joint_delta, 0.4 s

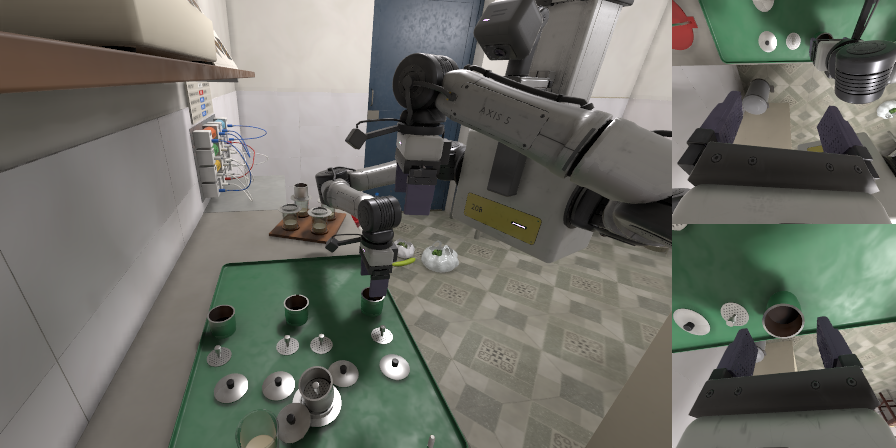R joints 77 25 -80 111 -99 99 -76, 447 -45 894, 0 0 -100, -34 -94 0, 74. L joints 110 25 -80 96 111 -106 45, 475 72 1153, 0 0 -100, -52 -86 0, 94. Torso joints 241. Base. Camera 825 437 1329, -44 -79 -43, -88 48 2

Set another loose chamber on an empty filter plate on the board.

R494499495500491493499500
